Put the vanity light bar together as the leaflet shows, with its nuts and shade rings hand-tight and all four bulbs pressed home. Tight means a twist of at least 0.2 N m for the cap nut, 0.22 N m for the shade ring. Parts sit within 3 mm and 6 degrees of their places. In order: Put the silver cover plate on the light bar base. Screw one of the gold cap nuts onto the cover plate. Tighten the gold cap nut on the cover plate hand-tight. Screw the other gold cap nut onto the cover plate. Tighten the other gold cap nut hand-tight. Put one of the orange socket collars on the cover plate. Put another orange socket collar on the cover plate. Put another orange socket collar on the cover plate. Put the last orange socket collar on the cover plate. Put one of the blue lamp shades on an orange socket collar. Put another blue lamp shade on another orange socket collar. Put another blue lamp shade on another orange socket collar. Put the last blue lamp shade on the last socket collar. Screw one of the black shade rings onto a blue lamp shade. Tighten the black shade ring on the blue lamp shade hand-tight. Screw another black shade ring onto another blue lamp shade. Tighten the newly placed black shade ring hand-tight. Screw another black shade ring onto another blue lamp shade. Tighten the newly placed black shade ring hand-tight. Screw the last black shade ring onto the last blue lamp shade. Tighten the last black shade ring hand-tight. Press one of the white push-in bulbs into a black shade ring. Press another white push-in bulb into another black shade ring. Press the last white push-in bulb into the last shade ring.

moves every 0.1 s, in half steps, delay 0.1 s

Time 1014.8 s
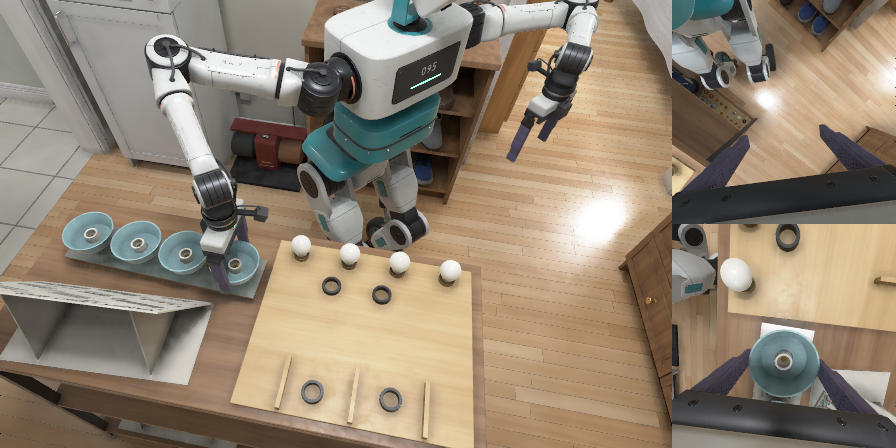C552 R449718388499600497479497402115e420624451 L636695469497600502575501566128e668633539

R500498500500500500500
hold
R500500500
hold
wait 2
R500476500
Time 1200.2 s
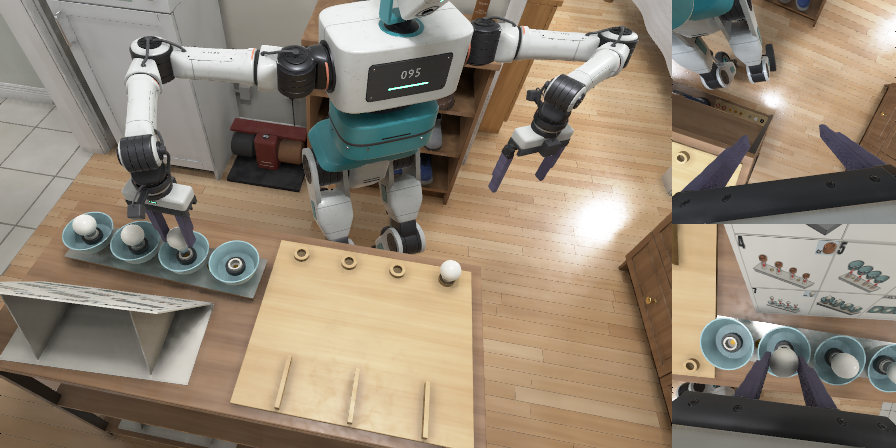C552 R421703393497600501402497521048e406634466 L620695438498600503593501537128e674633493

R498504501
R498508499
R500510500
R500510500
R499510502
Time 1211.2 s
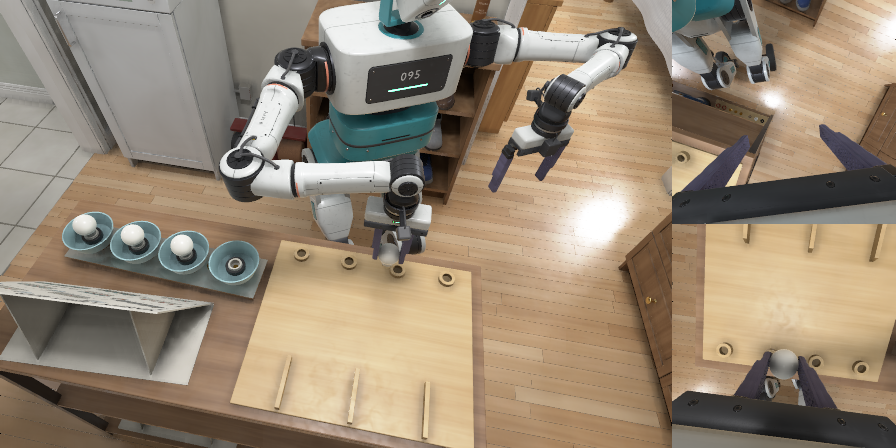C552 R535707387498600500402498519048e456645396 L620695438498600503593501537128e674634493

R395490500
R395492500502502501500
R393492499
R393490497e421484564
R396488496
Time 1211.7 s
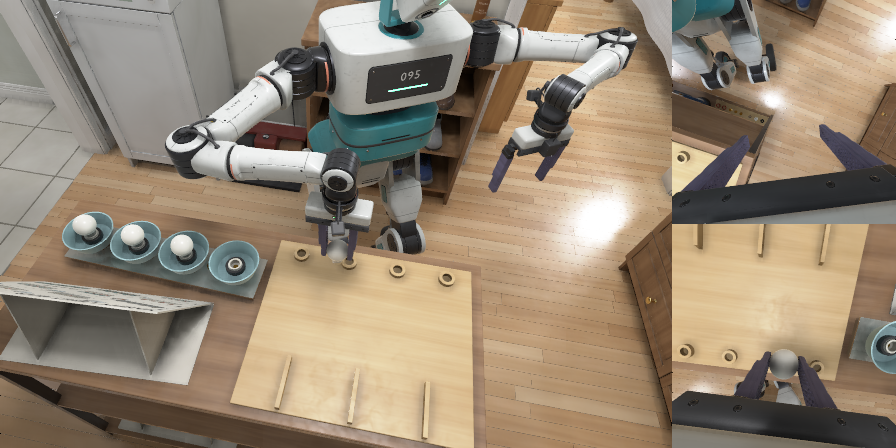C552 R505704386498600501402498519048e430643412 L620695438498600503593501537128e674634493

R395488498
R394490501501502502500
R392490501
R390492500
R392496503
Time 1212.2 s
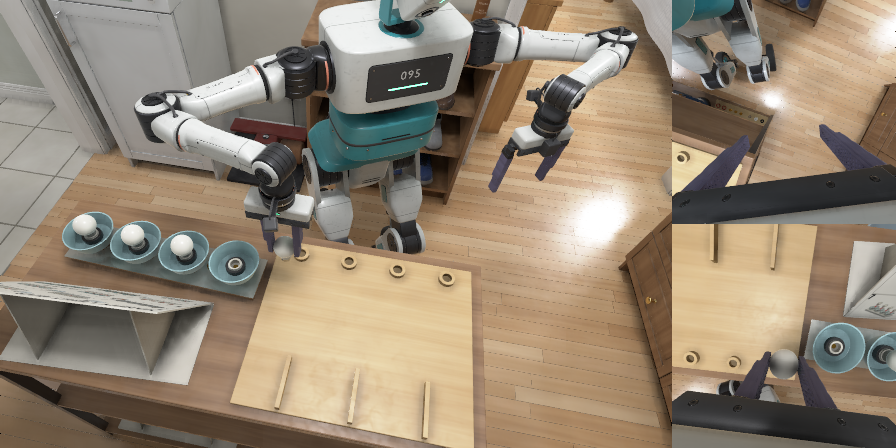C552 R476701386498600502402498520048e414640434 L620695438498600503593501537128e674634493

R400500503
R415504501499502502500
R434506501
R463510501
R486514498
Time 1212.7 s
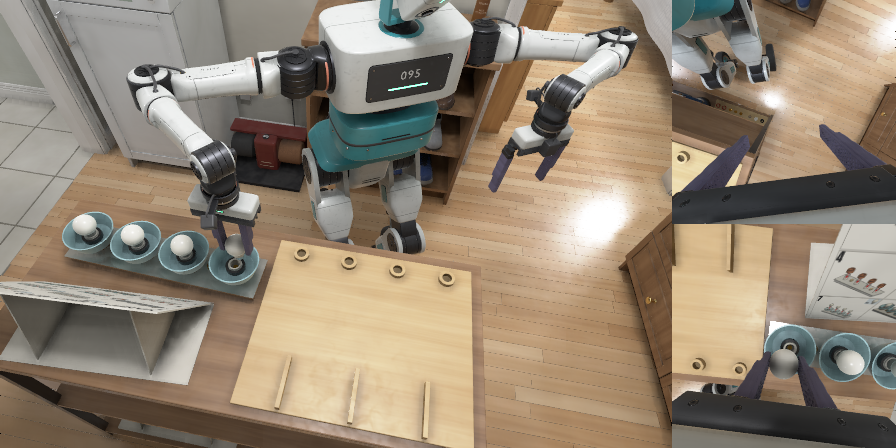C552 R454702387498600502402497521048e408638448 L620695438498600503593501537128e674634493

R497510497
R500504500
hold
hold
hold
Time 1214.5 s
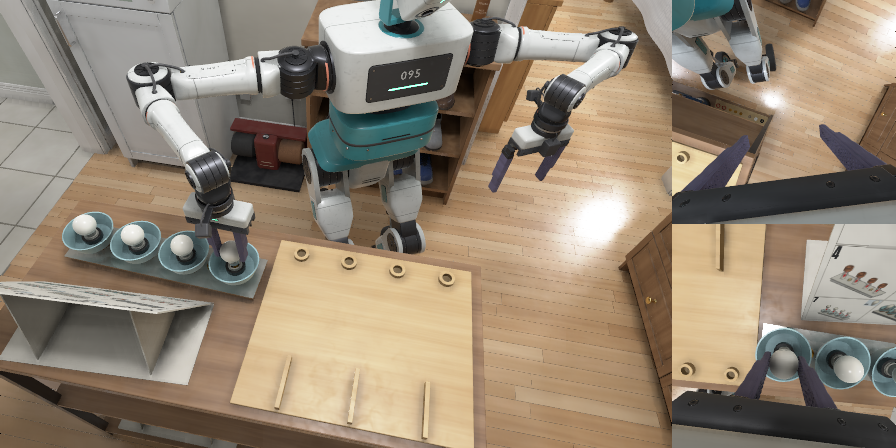C552 R451707386497600501402497521048e408638448 L620695438498600503593501537128e674634493

R500508500
R500508500
R500510500
R500510500
R500508500
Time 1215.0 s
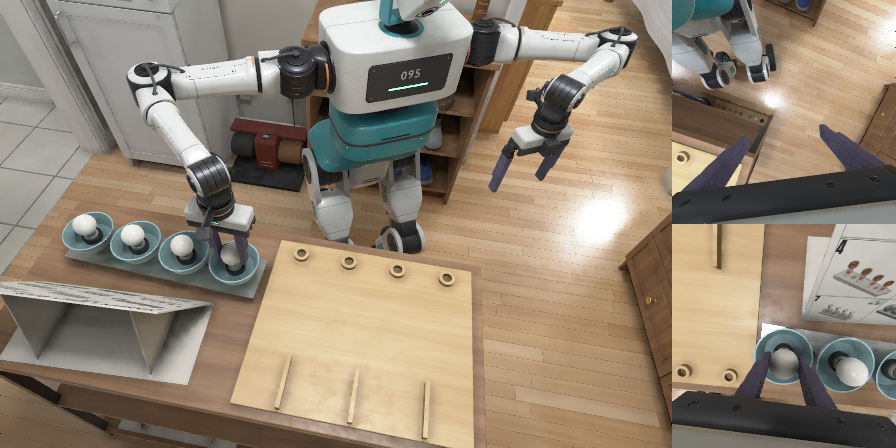C552 R451710386497600502402497521048e408638448 L620695438498600503593501537128e674634493

R498506499
R498506499
R500506500
R501504498
R501504498
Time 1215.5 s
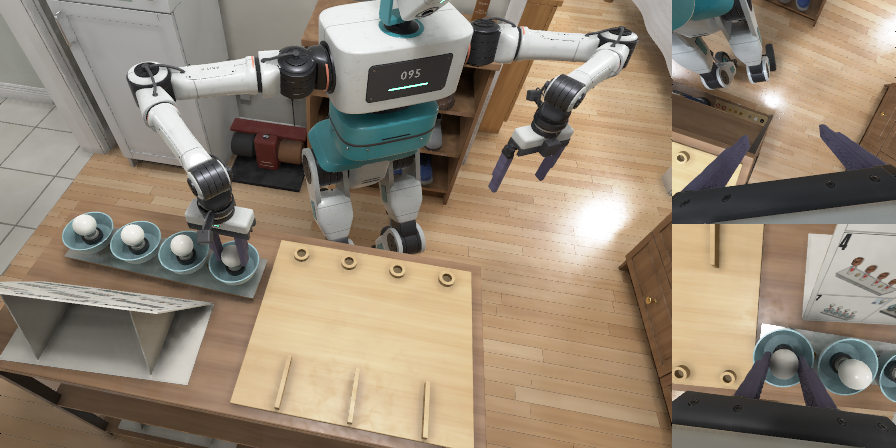C552 R451711386497600502402497521048e408637448 L620695438498600503593501537128e674634493

hold
hold
hold
hold
hold
R499500498
R499498498
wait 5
R499498498500500500518
R499500498
hold
hold
hold
hold
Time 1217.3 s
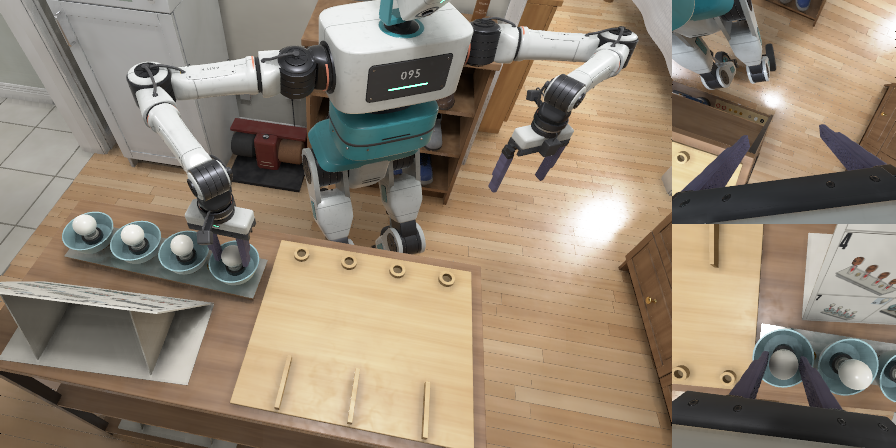C552 R451712386497600502402497521066e408638448 L620695438498600503593501537128e674634493

hold
R501478502
R501452504
R502432515
R505424528
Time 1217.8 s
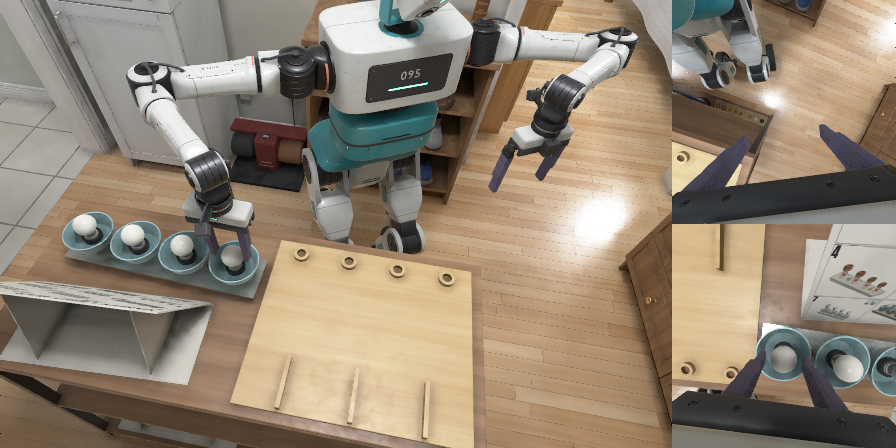C552 R452702387497600501402497521066e408637449 L620695438498600503593501537128e674634493

R509440546500500500500e492504525
R513464555
R509480546
R504490532
R502496515
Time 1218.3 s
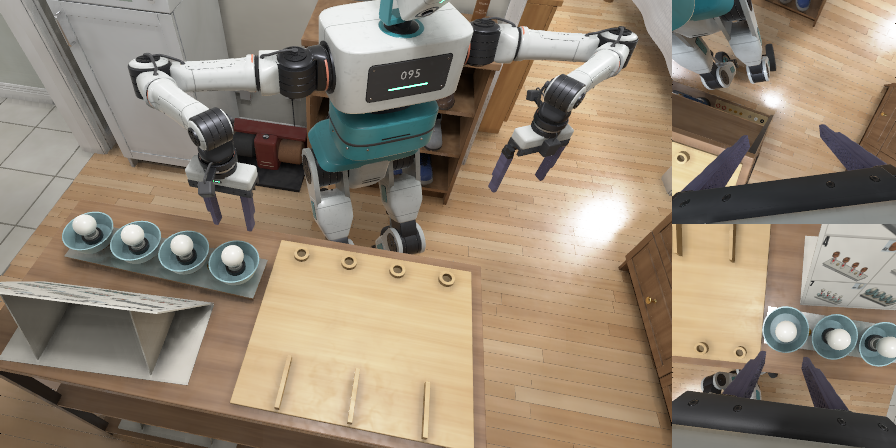C552 R454692399497600501402497521066e407637457 L620695438498600503593501537128e674634493

R501498504
hold
hold
hold
hold
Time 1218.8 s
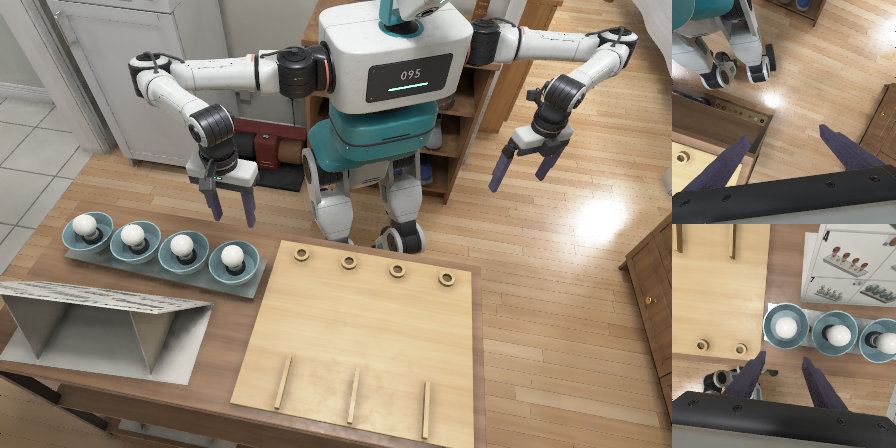C552 R454692399497600501402497521066e407637457 L620695438498600503593501537128e674634493

hold
hold
hold
hold
hold
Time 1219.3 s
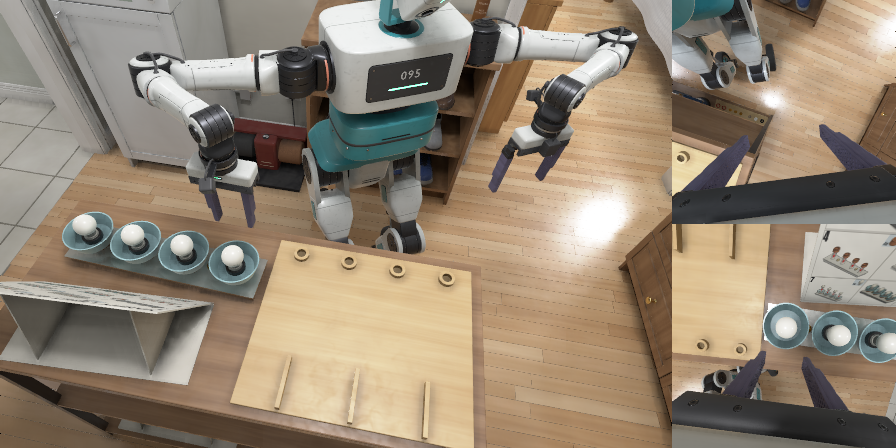C552 R454692399497600501402497521066e407637457 L620695438498600503593501537128e674634493

done
